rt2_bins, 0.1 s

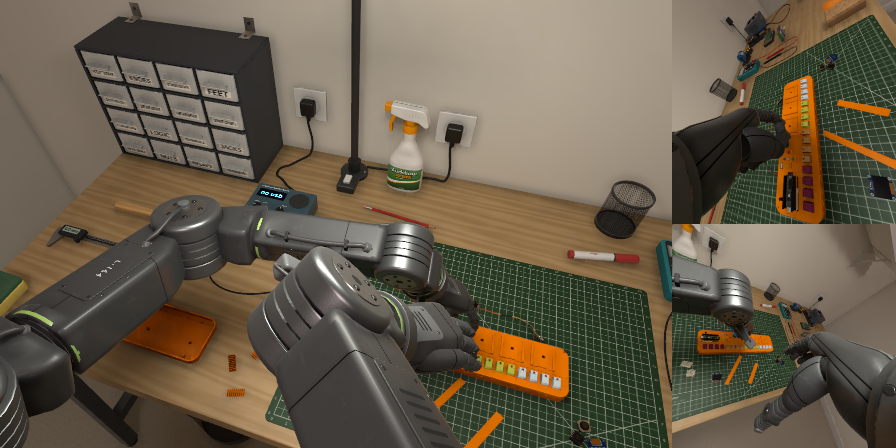R 464 88 329, 0 0 -100, 100 0 0, 81, tips 13 -10 103, 18 89 104, 3 90 105, -11 90 102, -24 88 86. L 611 193 117, -14 3 -99, -97 21 14, 0, tips 27 -65 80, 25 -92 102, 4 -34 54, -9 -32 50, -19 -32 46. Camera 315 -67 757, 29 61 -74, 90 -44 -2

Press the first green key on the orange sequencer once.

0 128 128 128 128 128 128 0 128 128 128 128 128 128 128 128 128 128 128 128 128 128 128 122 137 135 128 128 128 255 128 128 128 128 128 128 128 128 128 128 128 128 128 128 128
